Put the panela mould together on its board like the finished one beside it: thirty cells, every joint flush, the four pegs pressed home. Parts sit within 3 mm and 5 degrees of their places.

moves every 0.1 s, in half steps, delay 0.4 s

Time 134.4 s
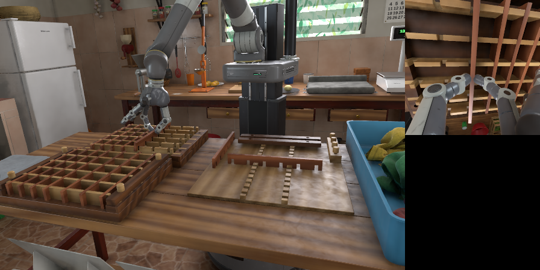C518 R447581536485599505406484531004t500485675i530626656m500512677r470623657e518436541

R500508500497500491500
R496512502494500481500
R493518503494500481500
R496518502493500485500
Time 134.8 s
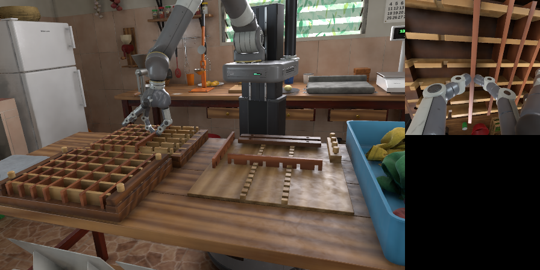C518 R448582535485599505406484531004t500485675i530626656m500512677r470623657e518436541

R497510501496500492500
hold
hold
R500502500t500515493m500474487r500502499
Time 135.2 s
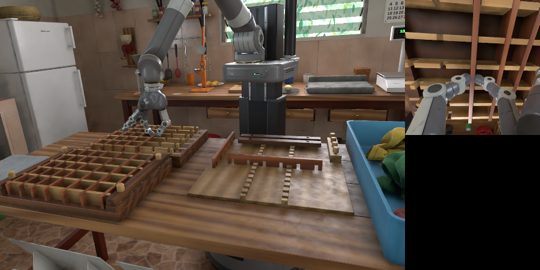C518 R447586536496600501405496532004t500486675i530626656m500512677r470624657e511438544

Rt500505498m500491496r500501500
Rt500499500m500501500r500499501
Rt500498500m500502500r500499500
Rt500497500m500502500
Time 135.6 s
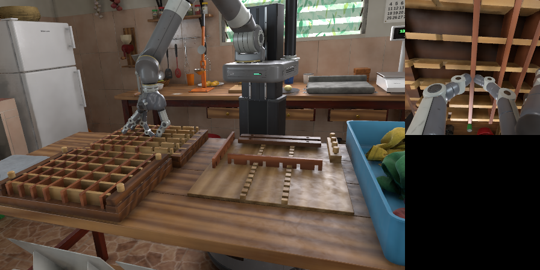C518 R447586536499600500405499532004t500486675i530626656m500512677r470624657e508439545

Rr500500499
R500496500
R500480500r500500501
R503462499
